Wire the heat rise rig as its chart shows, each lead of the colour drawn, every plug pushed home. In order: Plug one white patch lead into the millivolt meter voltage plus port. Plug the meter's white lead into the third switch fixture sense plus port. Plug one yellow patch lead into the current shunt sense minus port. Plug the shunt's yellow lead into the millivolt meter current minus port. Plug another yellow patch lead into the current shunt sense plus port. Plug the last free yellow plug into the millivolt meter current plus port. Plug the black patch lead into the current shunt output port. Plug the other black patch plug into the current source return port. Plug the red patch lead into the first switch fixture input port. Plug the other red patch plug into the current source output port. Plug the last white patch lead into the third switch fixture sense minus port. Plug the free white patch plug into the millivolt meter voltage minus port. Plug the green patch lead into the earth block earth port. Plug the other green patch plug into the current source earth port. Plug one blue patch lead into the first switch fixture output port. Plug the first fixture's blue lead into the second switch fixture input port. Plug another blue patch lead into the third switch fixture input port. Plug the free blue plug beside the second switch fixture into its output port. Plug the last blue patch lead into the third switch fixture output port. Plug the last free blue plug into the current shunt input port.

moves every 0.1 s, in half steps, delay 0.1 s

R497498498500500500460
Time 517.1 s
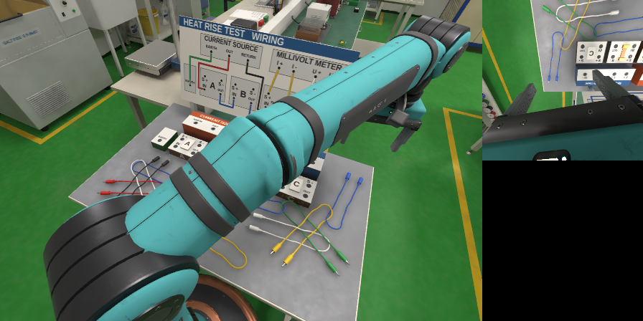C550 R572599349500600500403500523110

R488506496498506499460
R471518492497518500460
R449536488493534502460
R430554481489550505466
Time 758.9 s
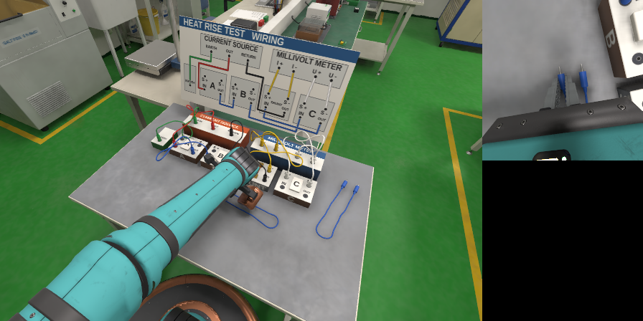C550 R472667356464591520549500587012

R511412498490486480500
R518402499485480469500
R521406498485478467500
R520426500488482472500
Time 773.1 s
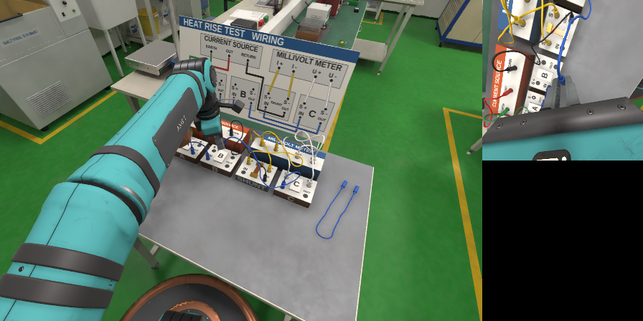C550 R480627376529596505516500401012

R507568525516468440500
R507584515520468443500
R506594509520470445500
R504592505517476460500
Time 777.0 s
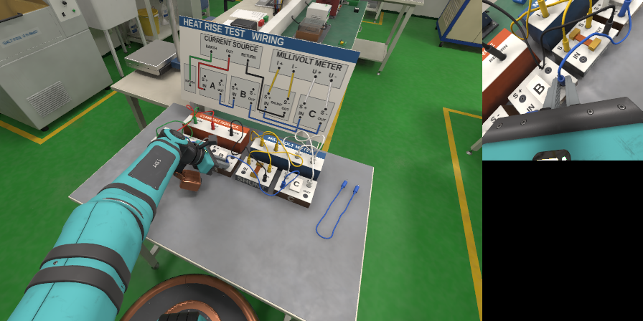C550 R483658382566569530541500409012

R500498497499500502514
hold
hold
R488488496
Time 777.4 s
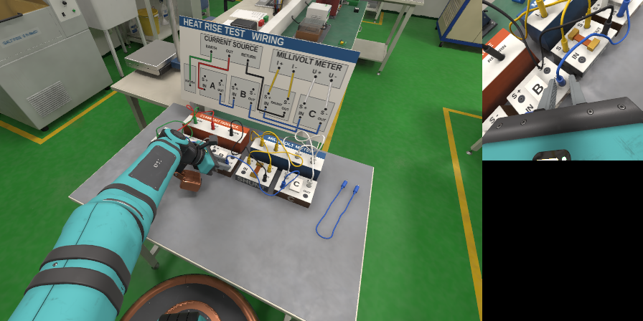C550 R483658381566570529541500409025

R471468489
R445434477502502501500
R422400465500504503500
R431376462499514509500
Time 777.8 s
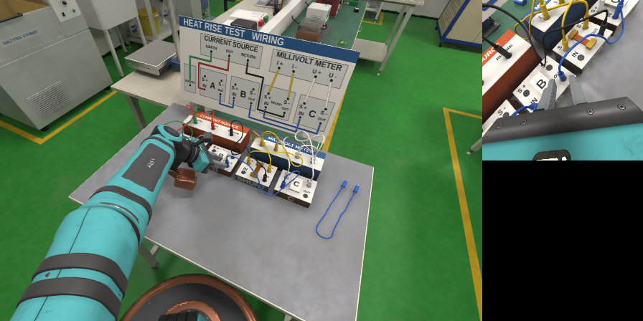C550 R476650378566570529540500408026

R465366467494532518500
R510370475492548529500
R553384482490560535500
R584406487493564537500
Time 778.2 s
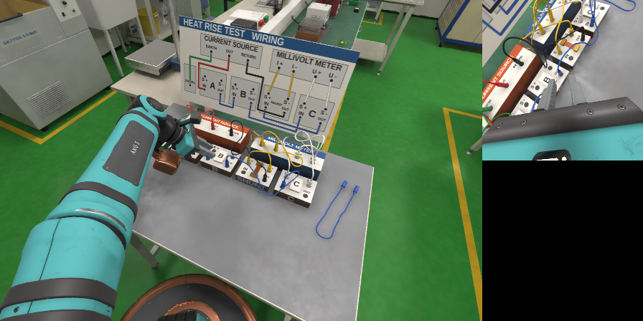C550 R475630374561578513520501402026

R603428488497566538500
R613446491502566538500
R616458491504566538500
R616468491507568538500
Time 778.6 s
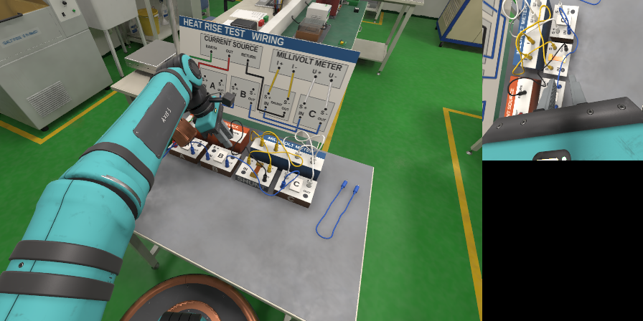C550 R491620373543590493483501401026

R614476489511568535500
R613486491514566535500
R613492491518566533500
R615498492522566531500
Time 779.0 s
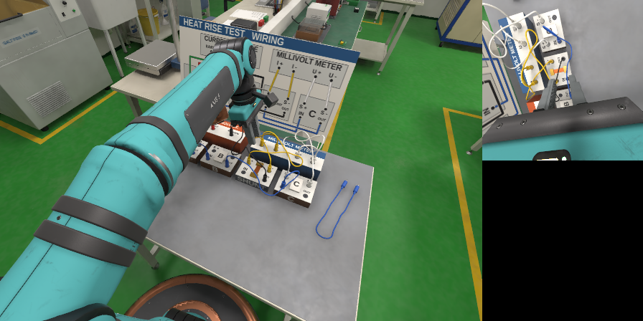C550 R510617371519597488448500414026

R615502492523566529500
R612504493526566526500
R612508493530566524500
R610512491532566521500
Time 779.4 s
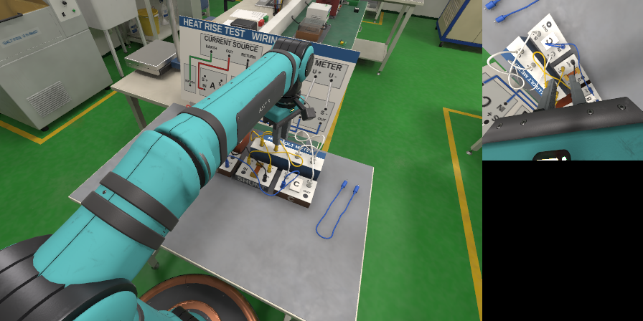C550 R528618371500600498420499439026

R608516492534566518500
R606522493537566514500
R606528493537568510500
R606532493540568507500
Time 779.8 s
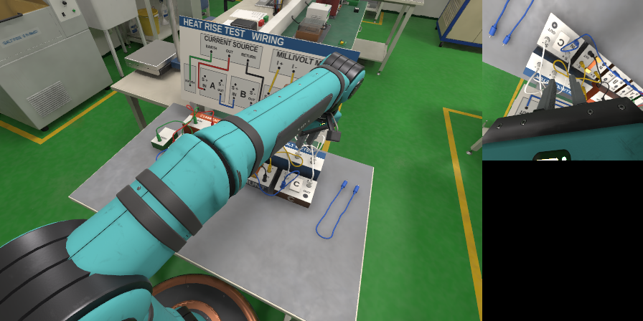C550 R546622369494598519404499473026

R606538493539566504500
R606542493540566500500
R606548491538566496500
R606556491539568491500
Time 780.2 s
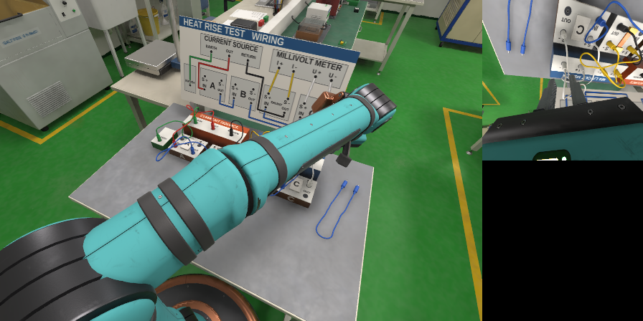C550 R563628369503591541400499510026

R605566492538568488500
R601580494538566486500
R593592491536564482500
R578600492530558480500
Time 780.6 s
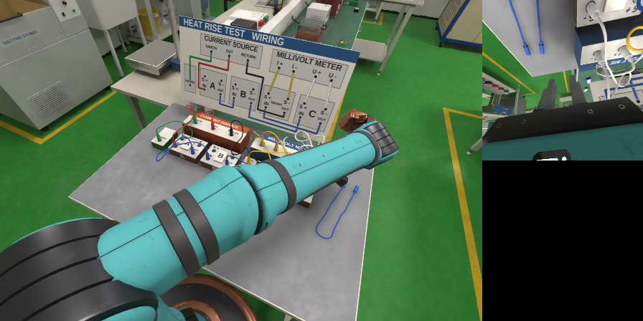C550 R580641368526581553411499545026

R559600494523546482500
R537586497514530488500
R518568499506516492500
R507544498
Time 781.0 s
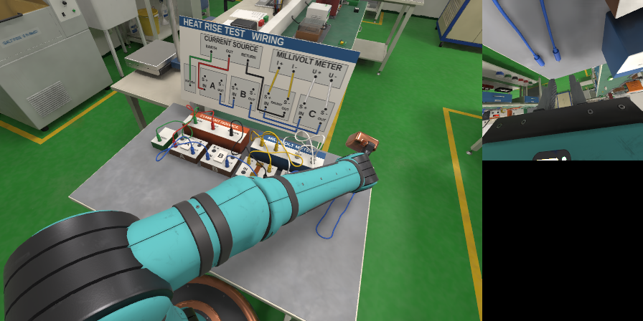C550 R589655367543573554422499563026

R500526497
R500512497
hold
hold
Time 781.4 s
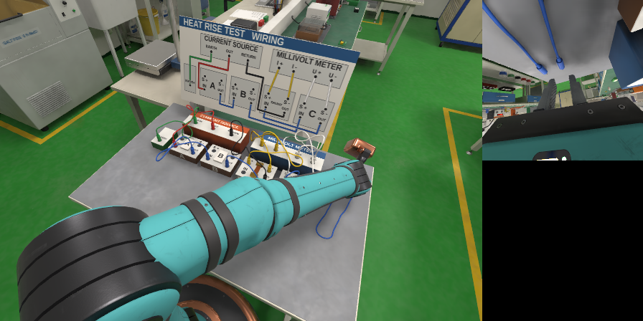C550 R589659367544572553423500564026

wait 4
R496496499
hold
hold
hold
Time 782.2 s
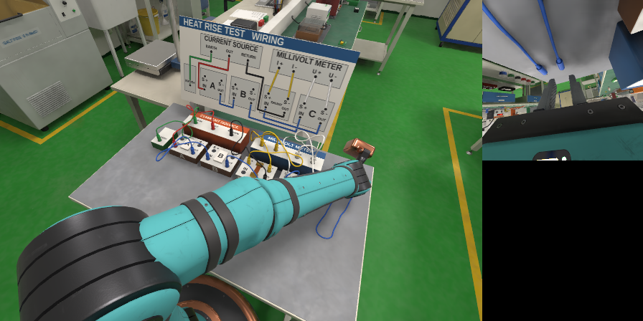C550 R589659367544572553423500563026

hold
R494516501501500498500
R493536502
R494546501
R497540500
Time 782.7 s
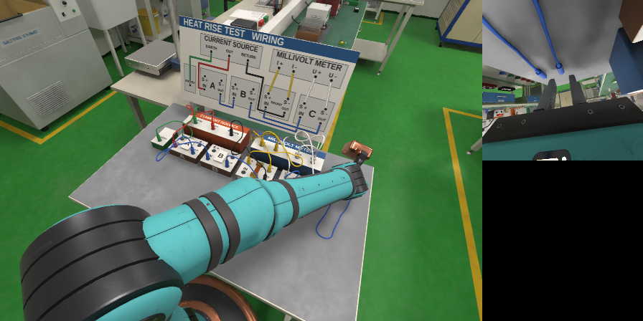C550 R588664367544572554423500563026

R498526499
R498516499
R498508499
hold
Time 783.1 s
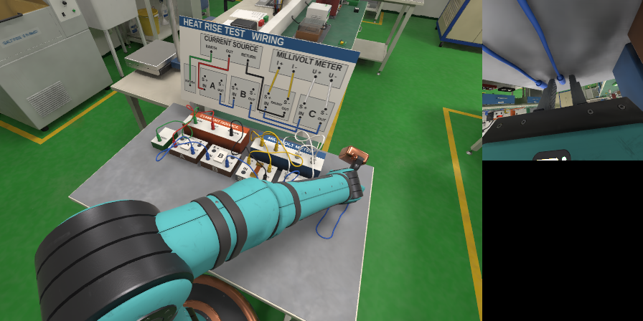C550 R588668367544572554423500563026

hold
hold
R498498499502500501474
hold
hold
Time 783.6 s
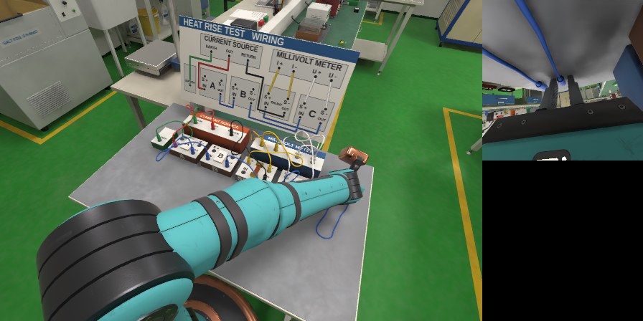C550 R588668367544572554423500564012

hold
R497486498
R496468495498502499500
R494448495494502505500
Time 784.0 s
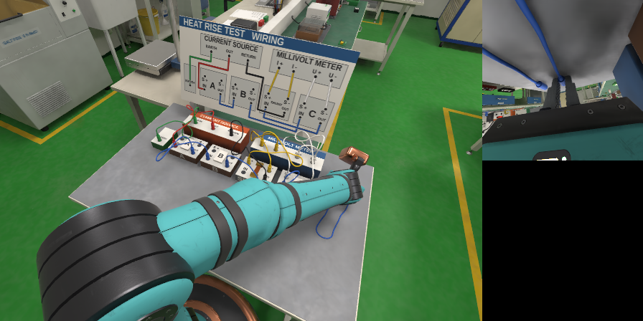C550 R588666367544572554423500564012

R490438493482504514500
R490436490472506524500
R488434486462510532500
R484432481460514535500
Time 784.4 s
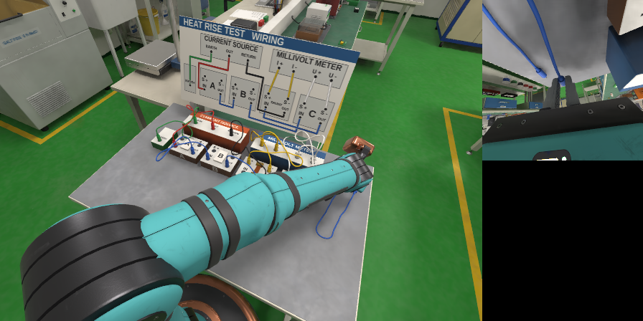C550 R587657366537582544425499566012

R483438480460516535500
R484446478466514530500
R489464485477510521500
R491480491
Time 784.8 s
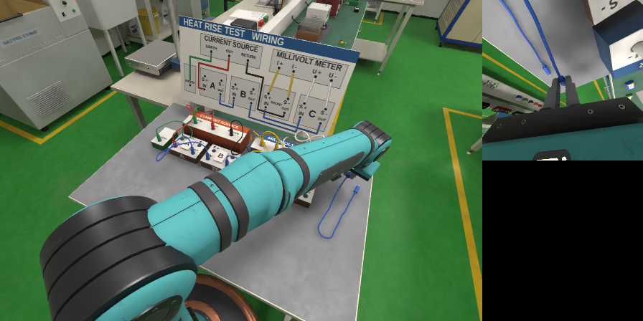C550 R585648363525594524430500571012

hold
hold
R498496499499500502500
R498496499
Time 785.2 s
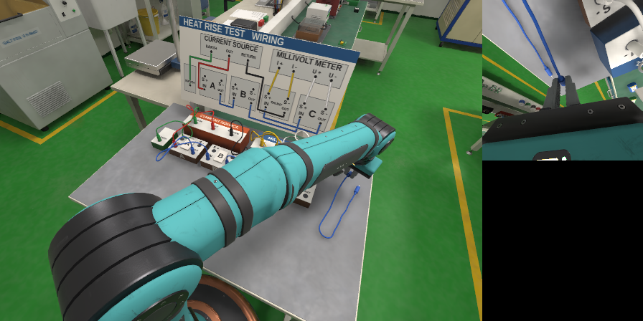C550 R584648363523595522431500572012

hold
hold
R489480492489508512500
R481462486477516525500
